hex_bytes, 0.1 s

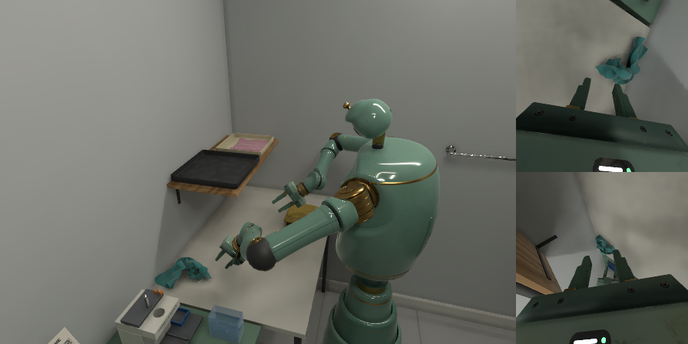R 66 785 1269, -83 54 -8, 55 82 -18, 40. L -172 894 1023, -59 79 19, -75 -61 24, 41. Base. Camera 1010, -1 43 90, 100 3 0

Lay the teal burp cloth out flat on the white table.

7EA81981881C7F17E7A3980280B83E800800800A1A800800800
